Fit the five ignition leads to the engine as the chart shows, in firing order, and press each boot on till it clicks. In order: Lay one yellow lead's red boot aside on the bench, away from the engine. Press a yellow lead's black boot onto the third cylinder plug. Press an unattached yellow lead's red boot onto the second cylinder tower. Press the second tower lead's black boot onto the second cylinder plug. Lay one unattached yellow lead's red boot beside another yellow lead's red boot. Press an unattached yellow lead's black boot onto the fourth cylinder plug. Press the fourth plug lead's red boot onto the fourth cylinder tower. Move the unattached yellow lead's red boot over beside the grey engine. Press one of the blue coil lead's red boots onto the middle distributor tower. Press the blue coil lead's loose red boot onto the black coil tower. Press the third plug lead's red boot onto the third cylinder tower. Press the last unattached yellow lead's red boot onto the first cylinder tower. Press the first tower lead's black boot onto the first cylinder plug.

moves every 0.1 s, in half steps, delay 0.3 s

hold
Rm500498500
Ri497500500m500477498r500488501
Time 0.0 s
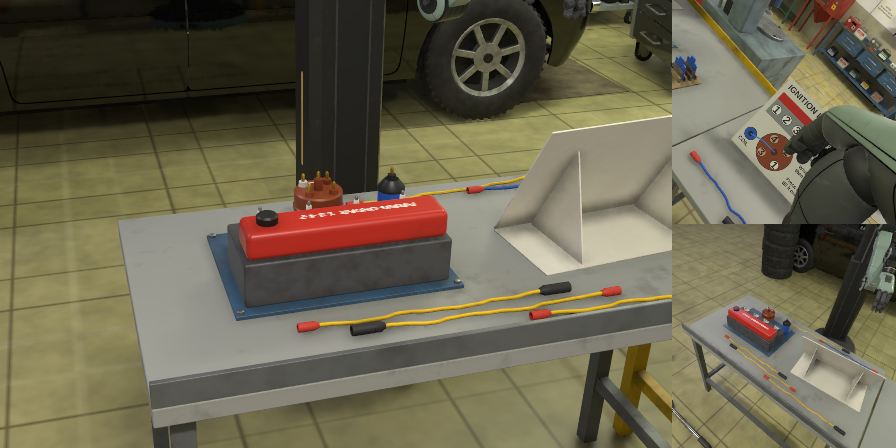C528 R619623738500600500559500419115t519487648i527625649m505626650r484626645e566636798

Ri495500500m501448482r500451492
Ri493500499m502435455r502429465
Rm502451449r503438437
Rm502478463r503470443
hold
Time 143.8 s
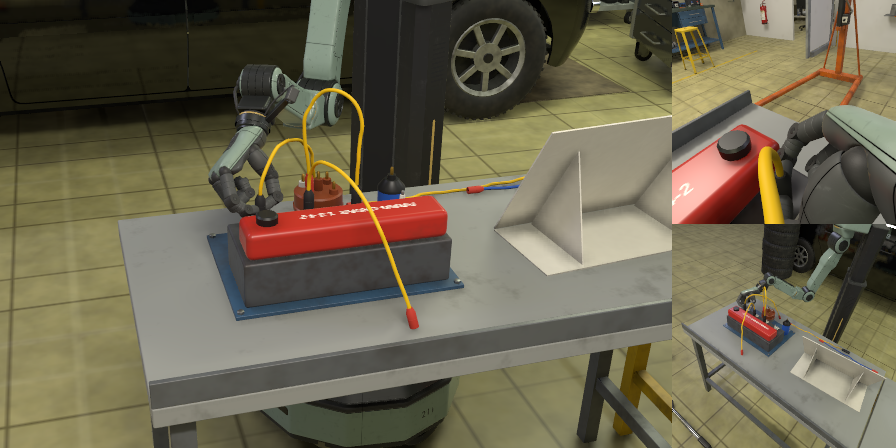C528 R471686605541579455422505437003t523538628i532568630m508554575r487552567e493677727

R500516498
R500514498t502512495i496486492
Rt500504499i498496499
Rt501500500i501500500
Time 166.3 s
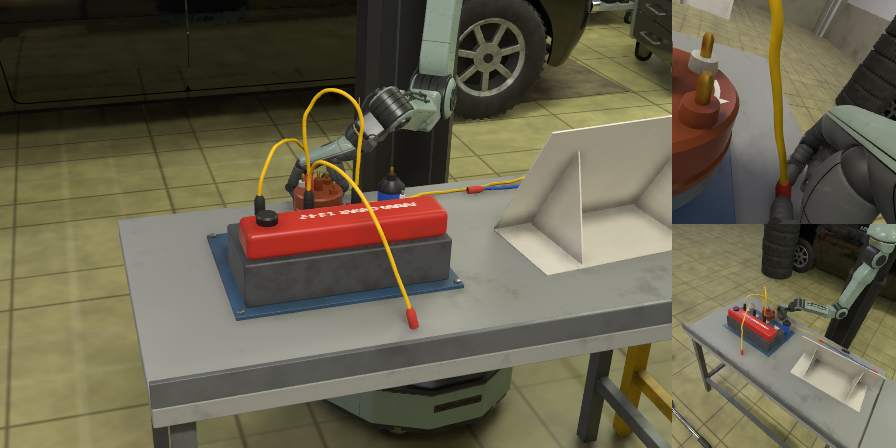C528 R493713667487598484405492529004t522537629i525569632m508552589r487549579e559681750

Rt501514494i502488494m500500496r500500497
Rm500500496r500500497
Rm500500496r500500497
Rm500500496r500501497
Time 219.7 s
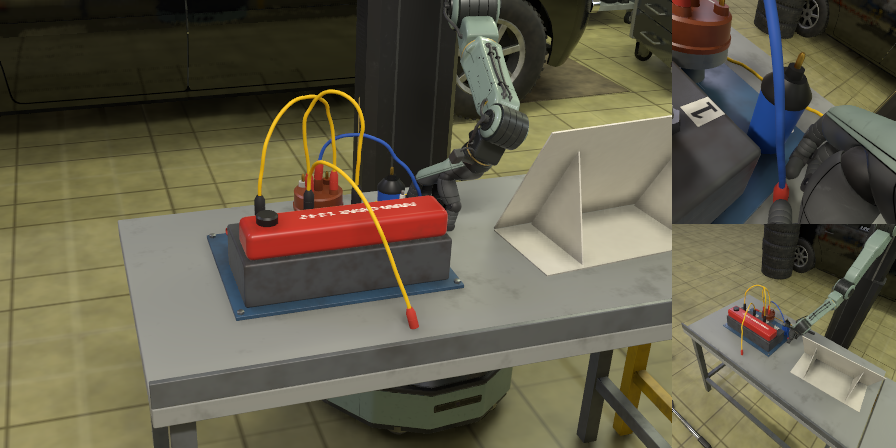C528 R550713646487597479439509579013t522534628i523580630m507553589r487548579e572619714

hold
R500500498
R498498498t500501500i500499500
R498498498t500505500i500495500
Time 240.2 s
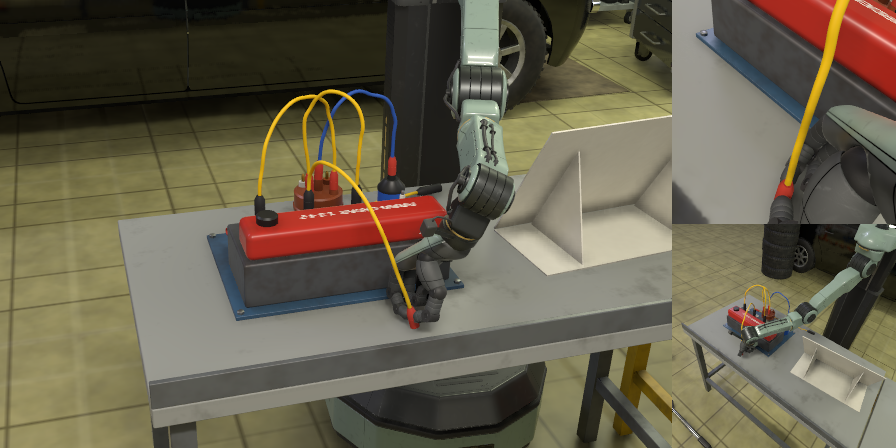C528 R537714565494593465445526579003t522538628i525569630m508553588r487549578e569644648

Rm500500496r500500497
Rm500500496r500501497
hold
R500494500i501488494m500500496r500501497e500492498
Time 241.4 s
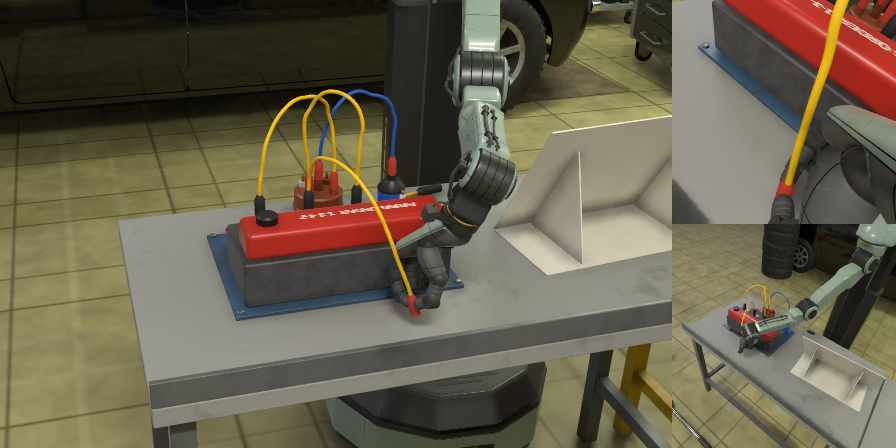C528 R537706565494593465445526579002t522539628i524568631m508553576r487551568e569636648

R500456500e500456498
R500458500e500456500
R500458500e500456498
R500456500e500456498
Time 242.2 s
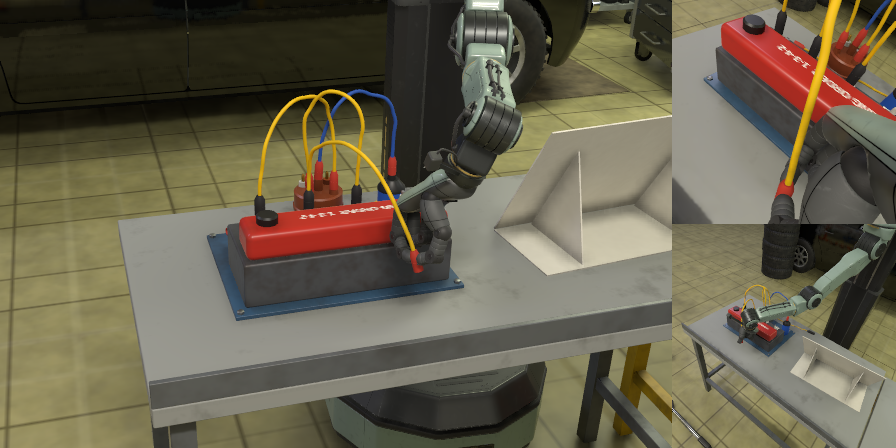C528 R537685565494593465445526579003t522539628i524568631m508554576r487552568e569617648

R500460502e500458500
R500458500e500456500
R500458500e500456498
R500456500e500458500
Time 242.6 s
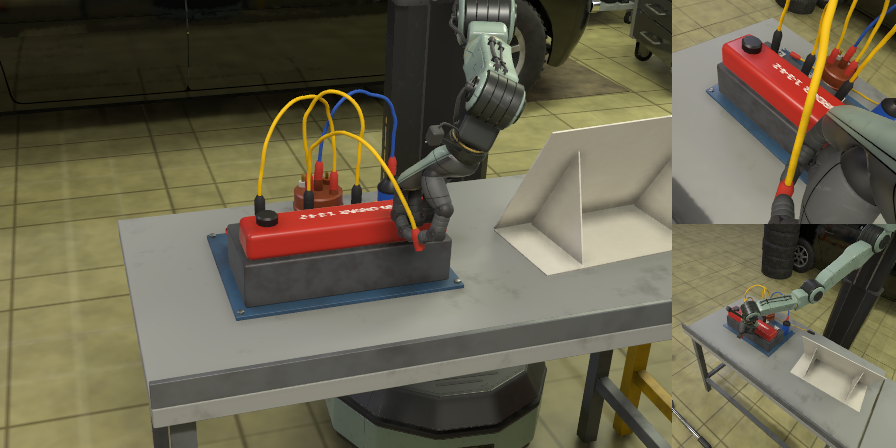C528 R537676565494593465445526579003t522539628i524568631m508554576r487552568e569608648

R500458502e500458500
R500458502e500456500
R500460500e500454498
R500466500e500454498
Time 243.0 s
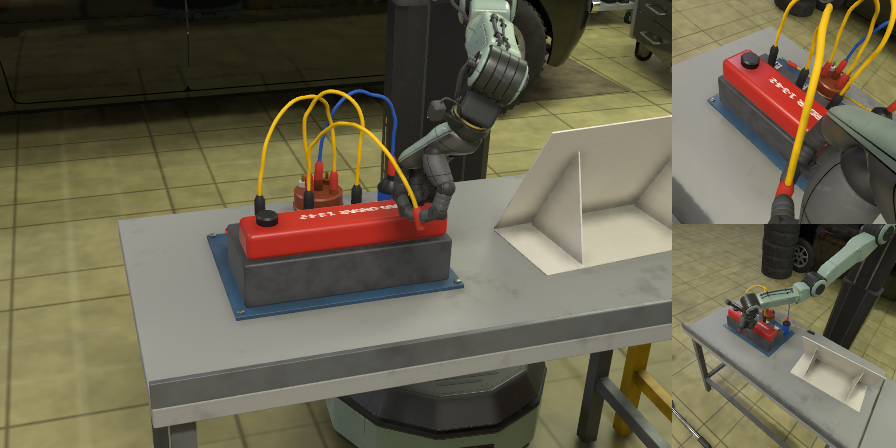C528 R537666565494593465445526579003t522539628i524568631m508554576r487552568e569598648

R500474500e500462498
R500484500e500480498
hold
hold
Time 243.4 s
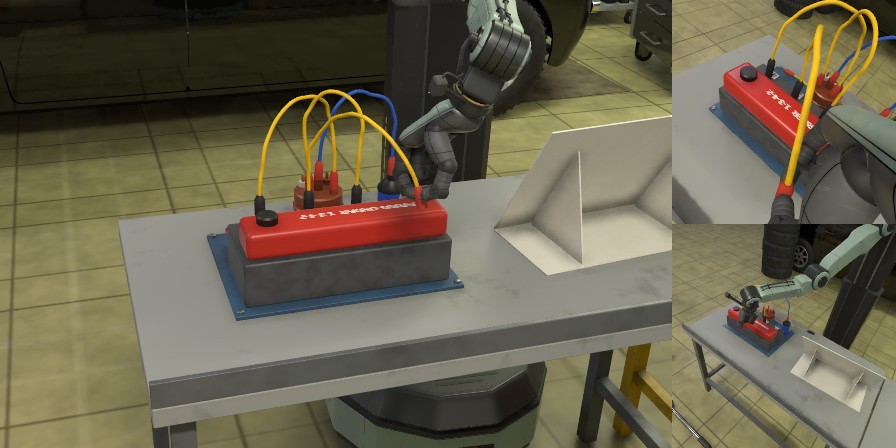C528 R537658565494593465445526579003t522539628i524568631m508554576r487552568e569588648

hold
hold
R503496514498494500500
R506492527498488498500
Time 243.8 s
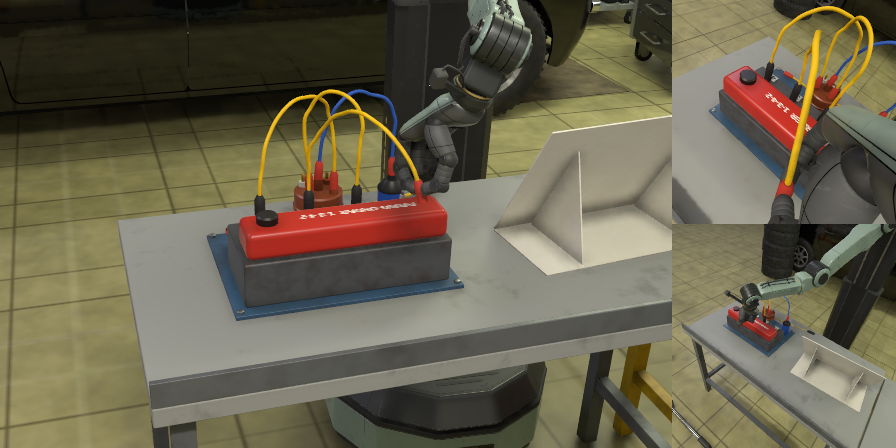C528 R537656565494593465445526579003t522539628i524568631m508554576r487552568e569586648

R505492536498484498500
R506492538496484499500
R507494545496482499500
R510494551496480499500
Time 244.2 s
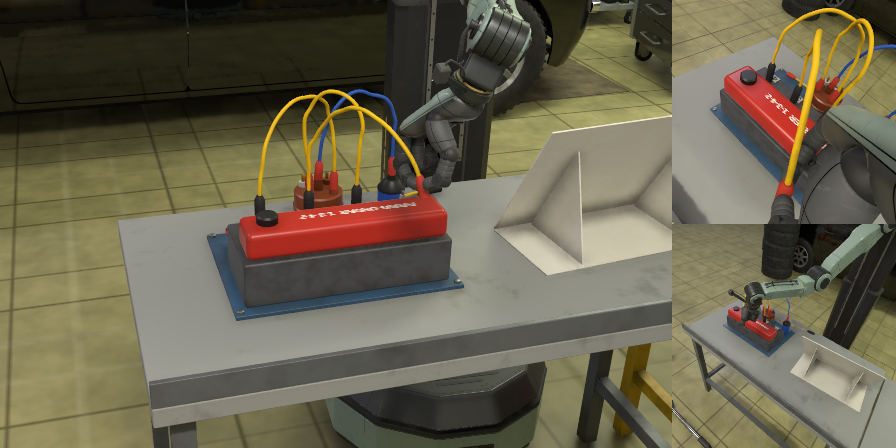C528 R538655569497593463441528576003t522539628i524568631m508554576r487552568e569592653

R511496557496476499500
R513498563495472497500
R514500569495470497500
R513504573495468497500
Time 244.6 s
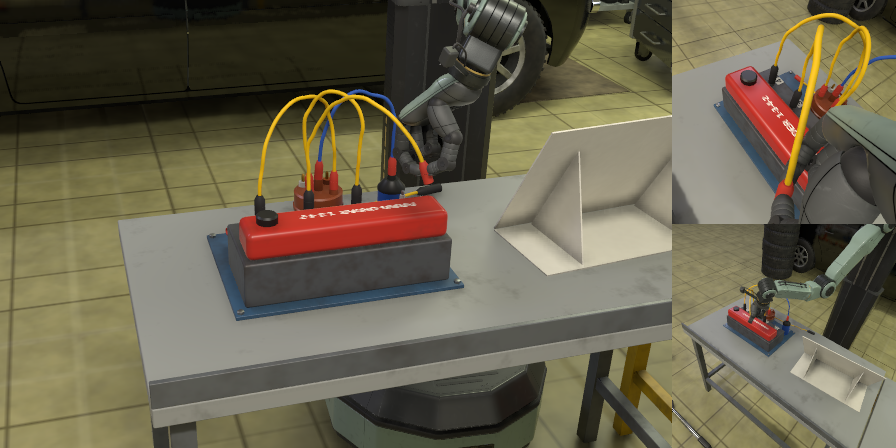C528 R541654579503592460431531565003t522539628i524568631m508554576r487552568e570606667

R509508578498464498500
R507506576500464498500
R506500572502464498500
R508494572502464500500
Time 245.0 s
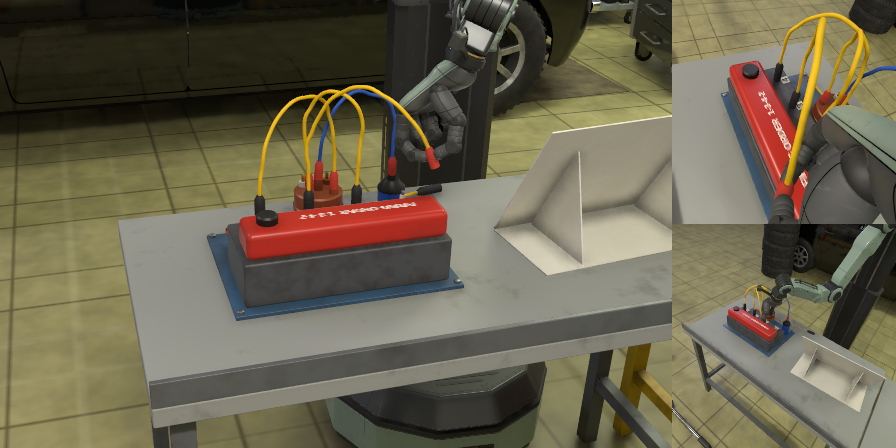C528 R544654594515590459418535546003t522539628i524568631m508554576r487552568e571618686

R507488576502464502500
R503482577505464503500
R495478575505464505500
R489476578505464507500
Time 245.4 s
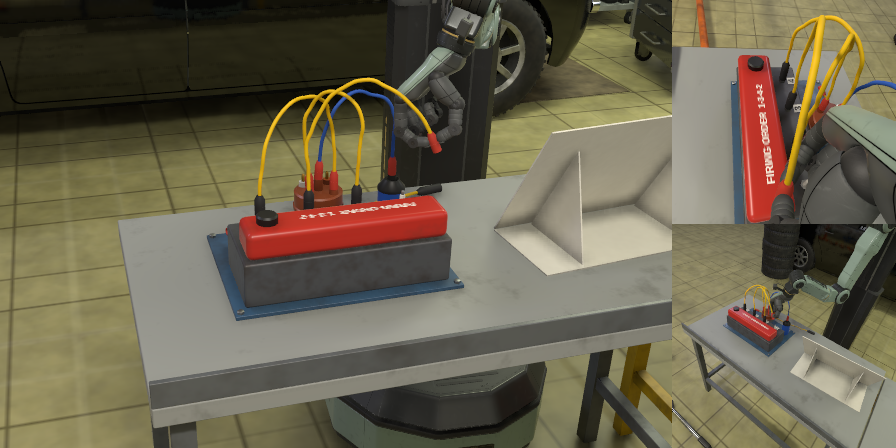C528 R546653611526590465409535521003t522539628i524568631m508554576r487552568e572625704

R484476581506466509500
R476476582507468513500
R468476584509468515500
R455478582511474516500
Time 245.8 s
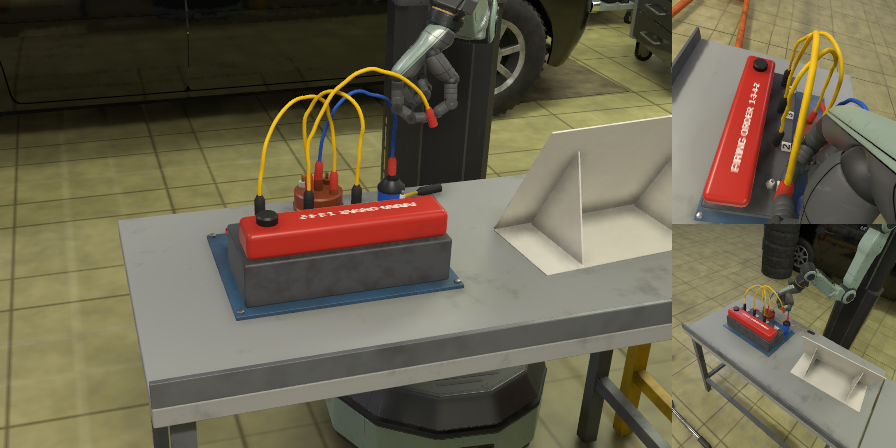C528 R545648628530592476405530496003t522539628i524568631m508554576r487552568e574628719

R444482575513480516500
R429492563517488515500
R418506549517496513500
R410522530513504514500
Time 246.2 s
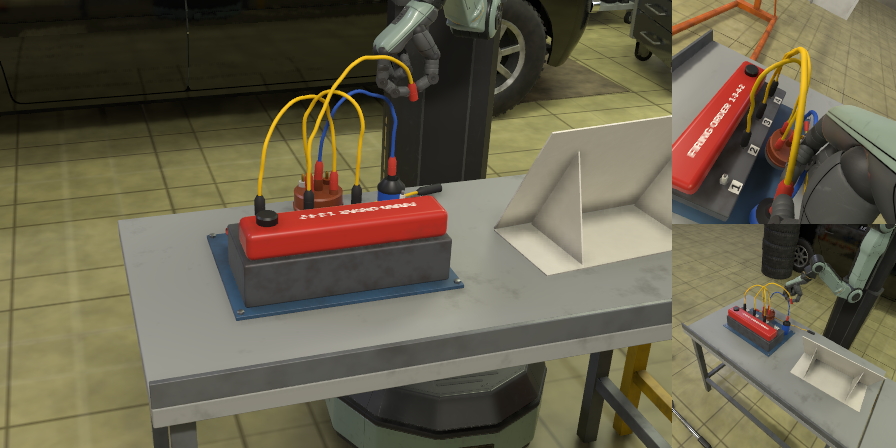C528 R537643647524596489405521477003t522539628i524568631m508554576r487552568e576628732

R409536512505510513500
R417552492496514513500
R428566476486518513500
R447574468478520511500
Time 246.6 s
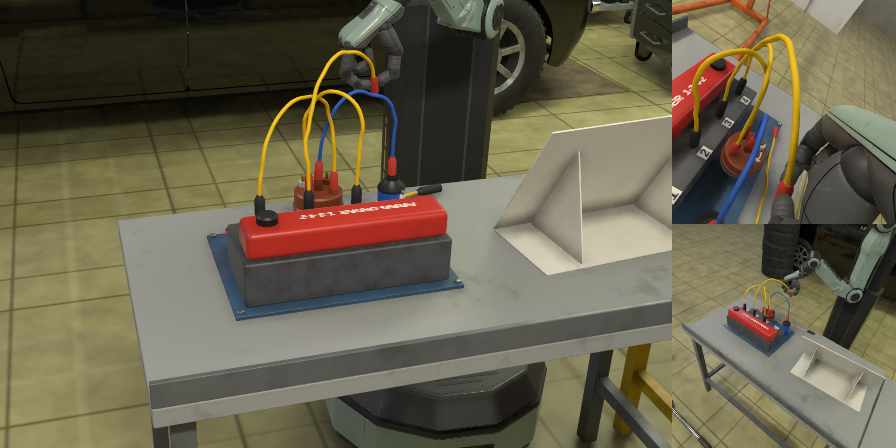C528 R518646657515599499404514477003t522539628i524568631m508554576r487552568e577628733

R463576467471520510500
R473574469467520509500
R482566471467518507500t503511495
R489556478468516504500
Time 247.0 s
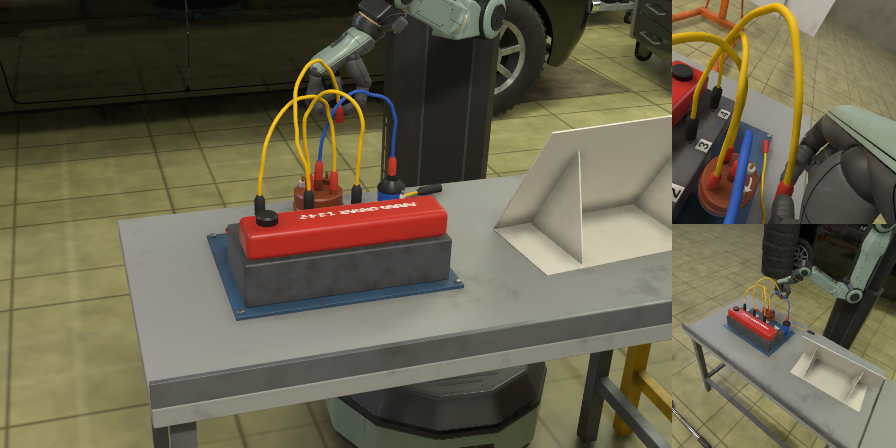C528 R504660652508599486401506488003t522539628i524568631m508554576r487552568e578628733

R493544483472514504500
R498524490482508504500
R499508496
R500502498498502500500
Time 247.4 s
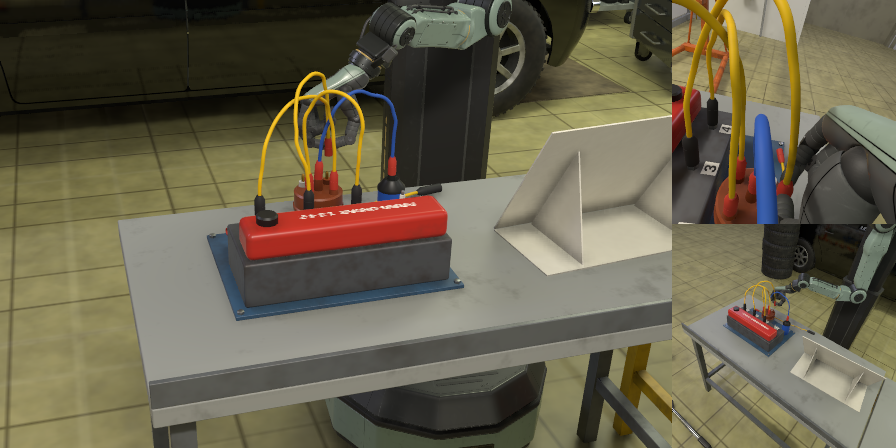C528 R500673646501593464400501499003t522539628i524568631m508554576r487552568e582628738

hold
hold
R500506500500492500500
R498514500500484500500
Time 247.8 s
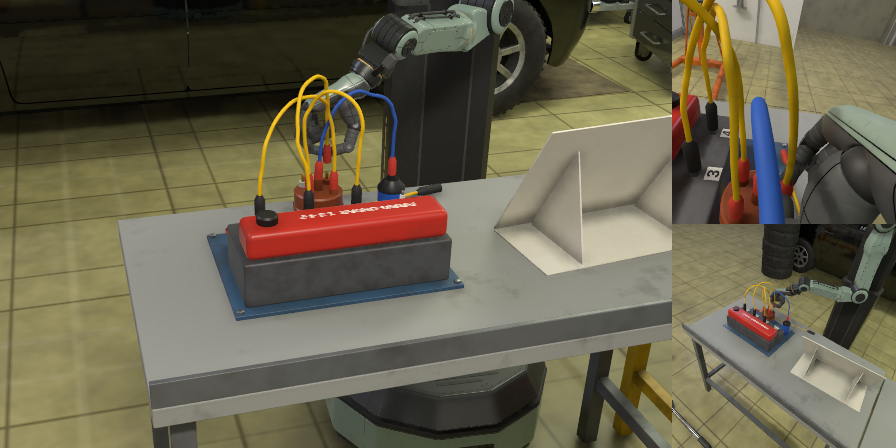C528 R499675645499591459400500502003t523539628i524568631m508554576r487552568e583628740

R496516501500480500500
R496514501500482500500
R498508500500490500500
R498502500498496500500
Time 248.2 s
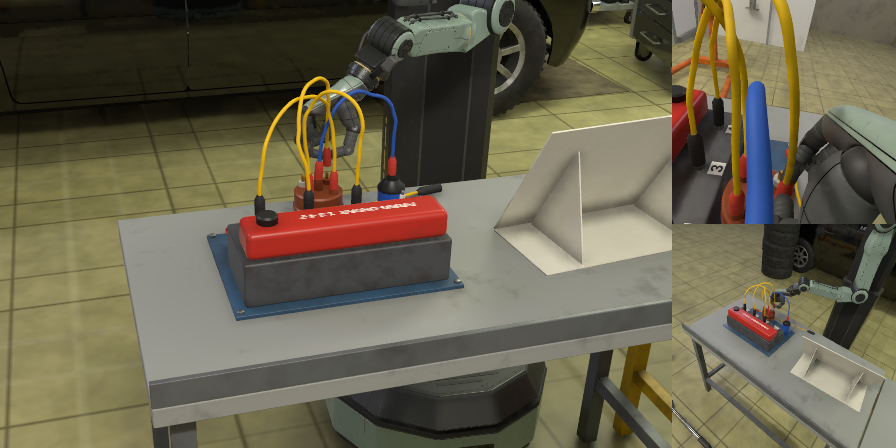C528 R499677645502591460400500494003t523539628i524568631m508554576r487552568e584628740

hold
hold
hold
R502504498
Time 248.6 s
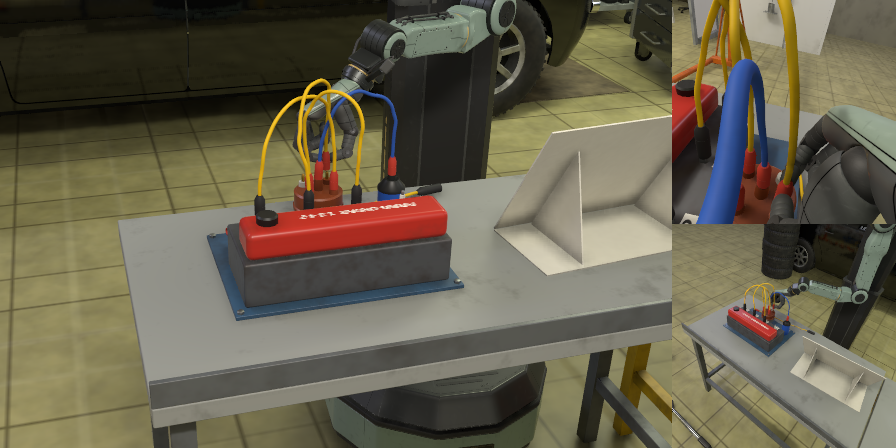C528 R499679645505591459401500486003t523539628i524568631m508554576r487552568e584627739

R502508498
R500510498
R500510500
R500510500
R500512502
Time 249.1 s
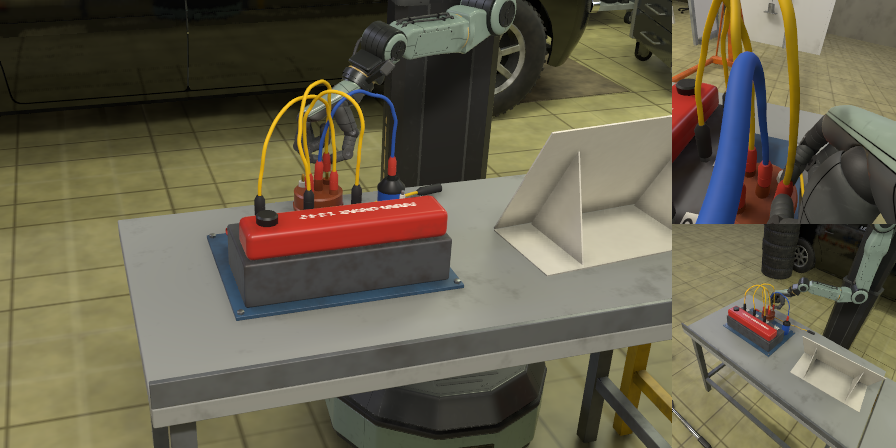C528 R499680645505591459401500487003t523539628i524568631m508554576r487552568e584627739

R500512500
hold
hold
hold
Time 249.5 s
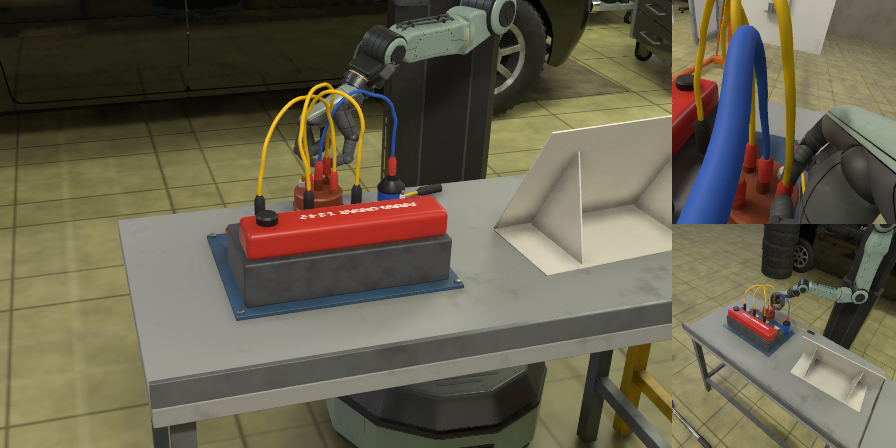C528 R499682645505591459401500487003t523539628i525568631m508554576r487552568e584627739

R500504500t502513494i502488493
R500506500502500500500t503515493i503487492
R500508502
R502512502
R502514500
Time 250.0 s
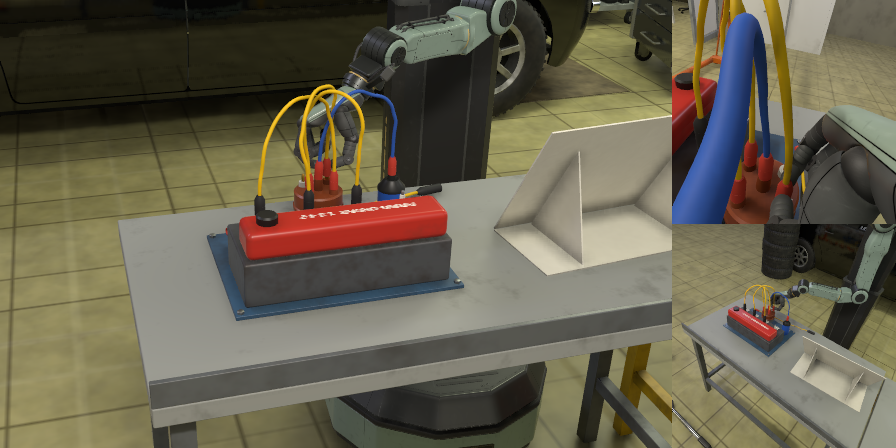C528 R499682645505591459401499487003t523539628i525568630m508554576r487552568e584627739

R502518500t502514495i499486492
R502522500
R502524500
R502526500
